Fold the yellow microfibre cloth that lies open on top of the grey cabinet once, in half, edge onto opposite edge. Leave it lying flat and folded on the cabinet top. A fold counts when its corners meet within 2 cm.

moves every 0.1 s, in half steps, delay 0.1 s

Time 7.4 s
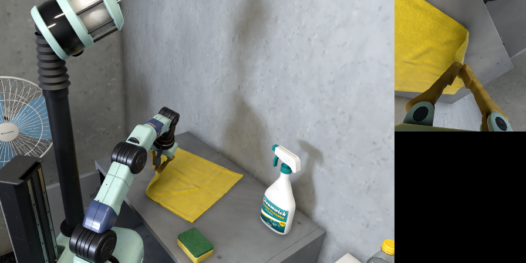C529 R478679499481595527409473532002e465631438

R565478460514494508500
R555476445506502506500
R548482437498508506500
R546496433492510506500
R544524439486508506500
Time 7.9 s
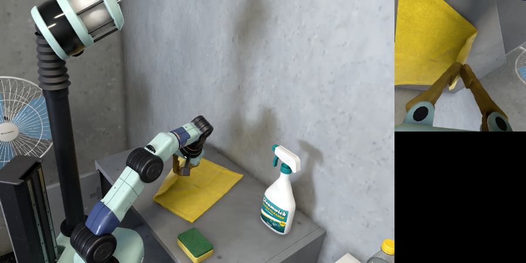C529 R493674486473590534412463528002e473630431

R541548445482504506500
R531566453482504506500
R521572459484502506500
R511566466488502504500
R507556474490502502500
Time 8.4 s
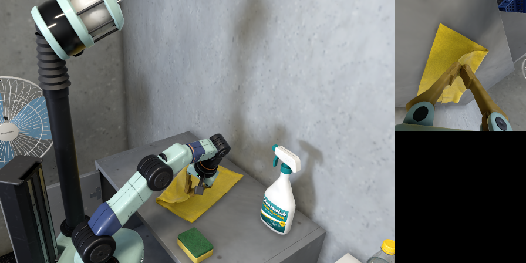C529 R502688473469592524415462536002e479634429

R502540482
R502526488496500500500
R500514494
hold
R500500498
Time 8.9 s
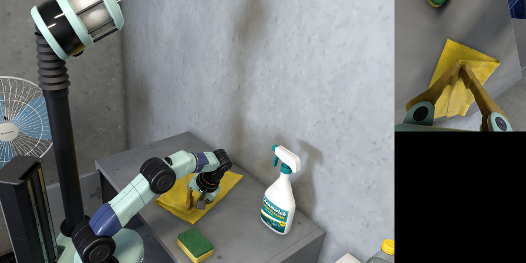C529 R503696470468592520416462538002e480635429

hold
hold
R500502500
R500506500
R500510500
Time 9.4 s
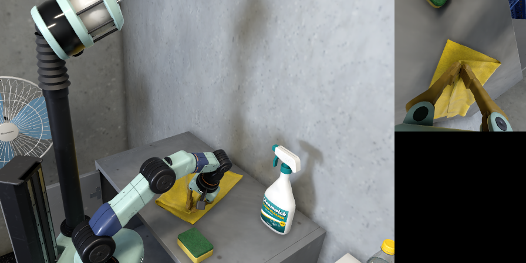C529 R503697470468593520415463538002e480635429

R500512500
R500512500
R500514500
R500500500
hold
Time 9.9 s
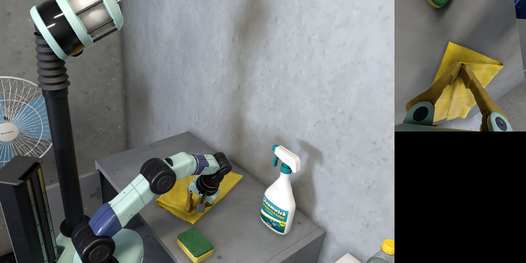C529 R503698469468593520415462538002e480635429

hold
hold
R500500500
hold
hold
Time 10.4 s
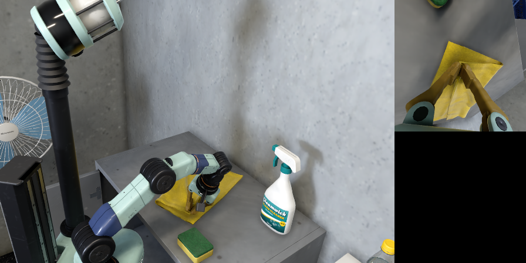C529 R503698470468593520415463538002e480635429

R496502496
R492502492500502500500
R488502486500504500500
R483502480500504500500
R479500473500504500500
R477500469498506500500
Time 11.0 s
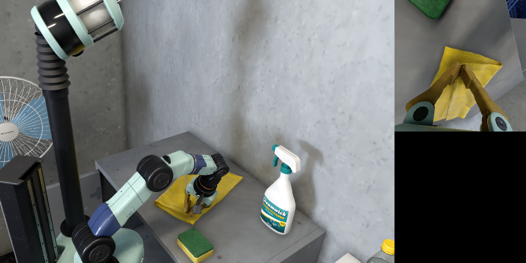C529 R500698466469593521416462540002e477630426

R477500471498506500500
R479500475
R482502482500502500500
R488500486
R494494492498502502500
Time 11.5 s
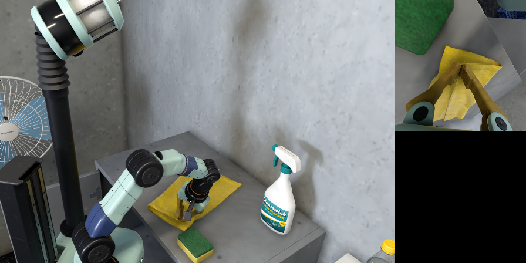C529 R495698460470593523418463543002e472624422

R498488496
R500490500500500500500
hold
hold
R502498498500500500507
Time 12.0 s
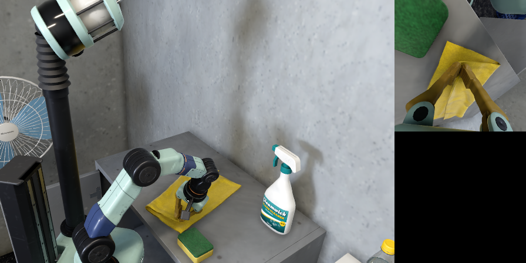C529 R494697459470593522418463544002e471624421

R502496498500500500516
R502496498
R502498498500500500525
R504498496
R504496496500500500516
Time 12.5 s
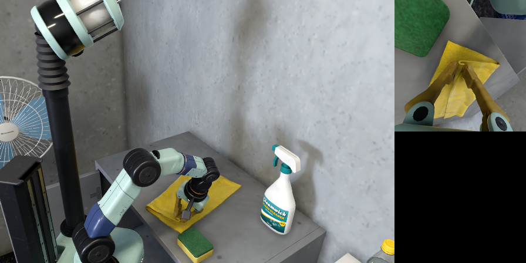C529 R495696459470593522418463544027e472624421

R502494498
R502490498
R506478494502500498500
R512464494504500496500
R520452503508500490500
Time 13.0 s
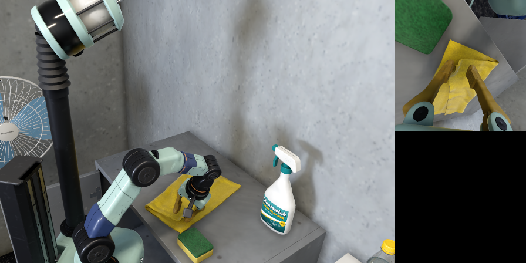C529 R496691458471593524418463543028e471623420

R527450521512500484503
R533464553517500478500
R534480581521498473500
R536488595523498471500
R536490599525500471500
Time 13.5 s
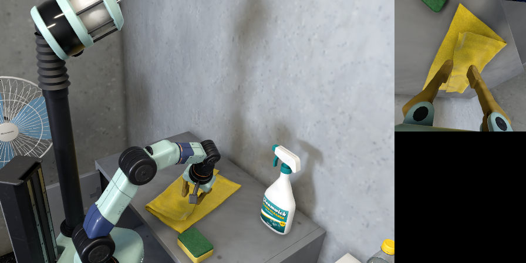C529 R505683473490592537411475538031e469622422

R536496599525500471500
R536504597525500471500
R536512597525500471500
R536516597525500473500
R532516589523500475500
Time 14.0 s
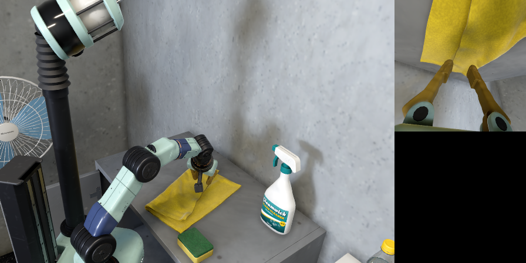C529 R514684498511583555406490534031e471628430

R528516577519500476500
R522512561515502480500
R517508544512502486500
R509504524508500492500
hold
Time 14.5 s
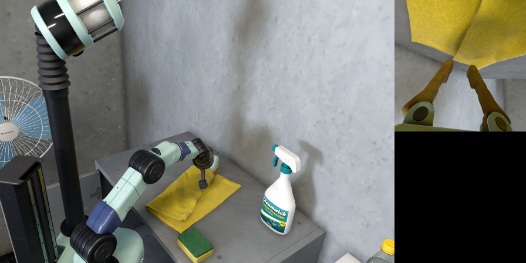C529 R519687512522574564406500533031e472634437

hold
hold
R506512512498506500500
R513526524496512502500
R517532530494514502500
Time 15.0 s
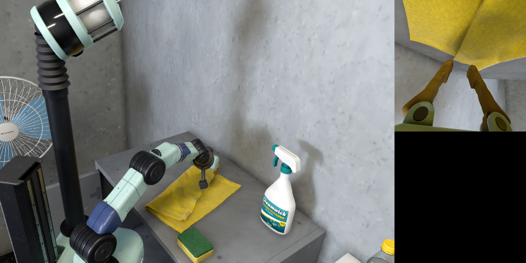C529 R520690514524574562407500537031e473638439

R517530526494514502500
R510528516
R504524504
R502516500
R500510500500500500493
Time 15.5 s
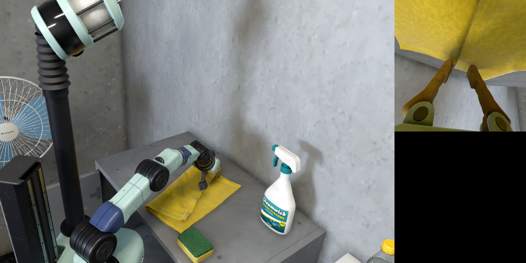C529 R522696518527576558410500543031e475646444

R498506502
R494502502500500500485
R492500502
R492500504500500500490
R494500504500500500490
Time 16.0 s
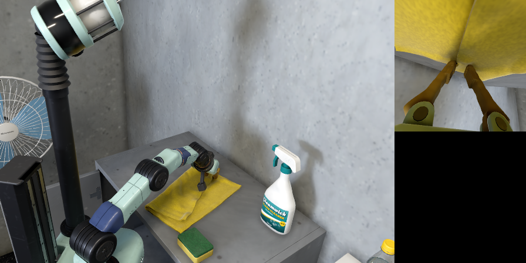C529 R521697519528576558410500543016e474646444

R494500502500500500492
R494500502500500500490
R492500504500500500490
R494500502500500500495
R496500502
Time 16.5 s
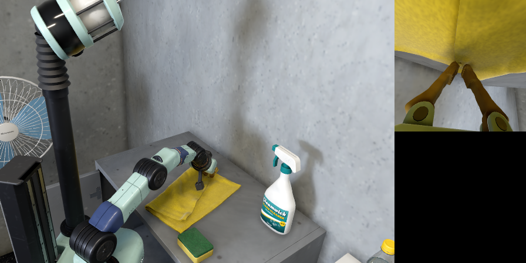C529 R519697520528576558410500543010e473645444

R498500502500500500495
R498498502500500500495
R498490500
R498480500
R500466500
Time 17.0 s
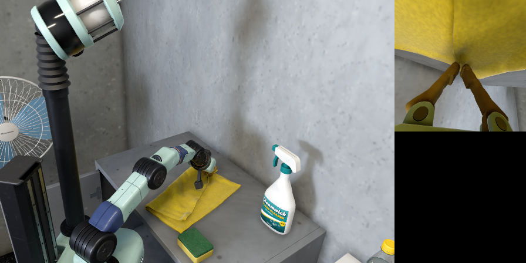C529 R519695520528576558410500543003e473645444

R500460498
R500472498
hold
hold
hold
hold
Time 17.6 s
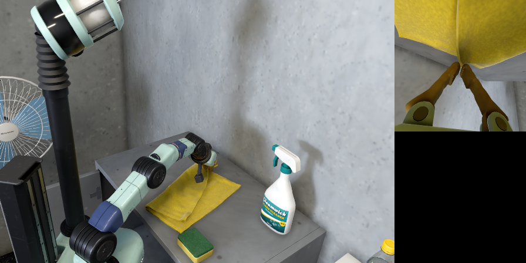C529 R519690520528576558410500543002e473644444

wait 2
R496484492498502500500
R490468484496506502500
R487452474496508502500
R483442468494510504500
R483436464492510504500
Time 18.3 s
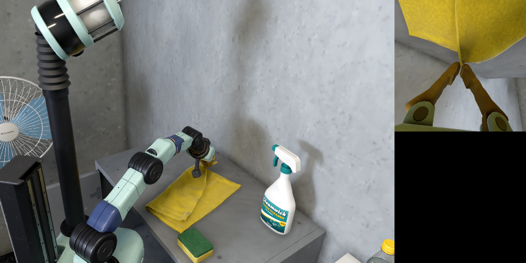C529 R516681515529579554412500547002e470637441

R489440464492512504500
R515462464496514502500
R543488469500514500500
R563512474504514498500
R569528478506514496500
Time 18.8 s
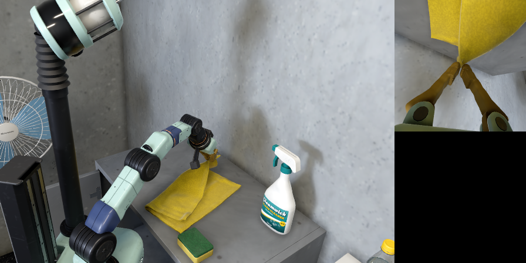C529 R522673507534580549418500557002e471635438

R562542482504514496500
R552552485500514498500
R546560487500512500500
R542562489500510500500
R530558491498506500500
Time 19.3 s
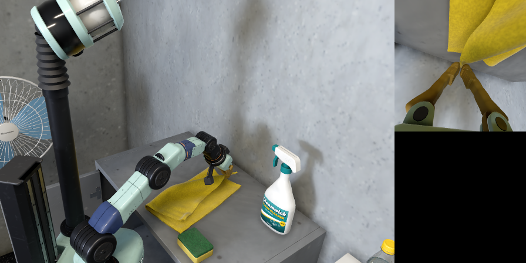C529 R536687503540579547424499566002e477642439

R516550494498504500500
R508538498
R504526498
R502514498
hold
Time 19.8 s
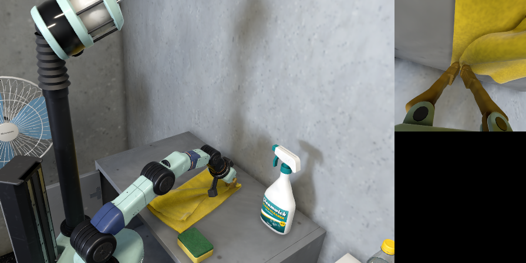C529 R539696502541579545426500567002e479645440

hold
hold
R502500498498500500510
R504500498498500500521
R504500496
R506498494500500500529
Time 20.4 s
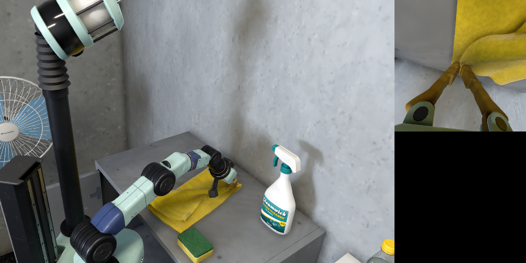C529 R539696502541580545426501567011e479646440

R508498492
R508498492
R508498492
R506496492
R504490496
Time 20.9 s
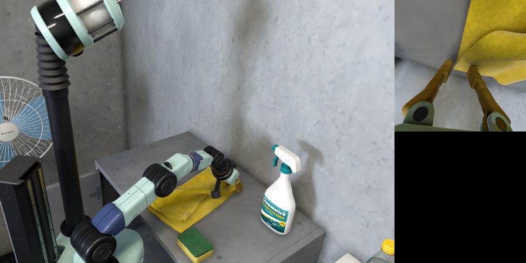C529 R541696500541580545426501567031e480646439

R500484498
R494476494498498502500
R488466486496498504500
R479454475492496508500
R467450467486494510500
